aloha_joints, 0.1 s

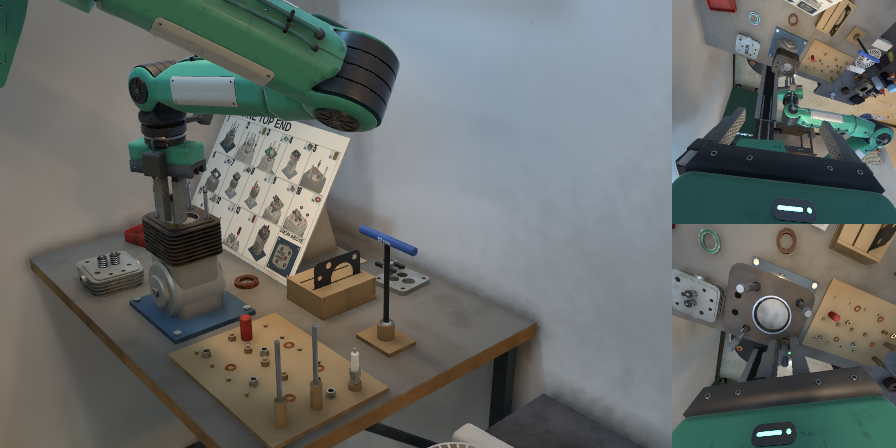R joints 55 39 -95 125 52 -84 -106, 358 -120 191, 0 0 -100, 28 -96 0, 18. L joints 112 -3 -119 50 -27 103 -135, 603 -61 558, -55 -7 -83, -1 -100 9, 110. Torso joints 822. Base. Camera -347 -987 610, 74 56 -38, 60 -80 -1
[1.946, -0.061, -2.077, 0.881, -0.474, 1.794, -2.357, 1.00, 0.965, 0.683, -1.664, 2.190, 0.902, -1.471, -1.858, 0.16, 0.822, 0.000, 0.000, 0.000]

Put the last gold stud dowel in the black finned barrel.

[1.946, -0.061, -2.077, 0.881, -0.474, 1.793, -2.356, 1.00, 1.006, 0.694, -1.632, 2.241, 0.961, -1.516, -1.844, 0.16, 0.822, 0.000, 0.000, 0.000]
